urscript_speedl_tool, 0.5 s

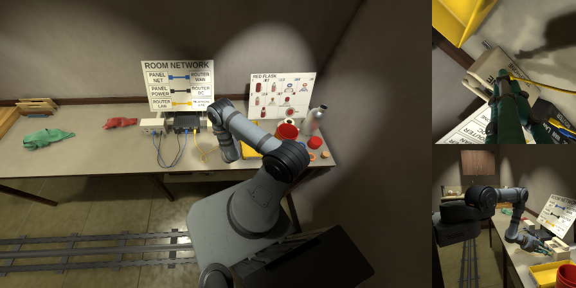R 58 838 642, -4 52 86, 3 86 -52, 18. Base. Camera 896, 0 84 55, 100 0 0

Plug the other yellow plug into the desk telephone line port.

speedl(in_tool([0.001, -0.016, 0.027, 0.00, 0.00, 0.00]), a=5)
rq_move(254)
set_base([0.000, 0.000, 0.000])
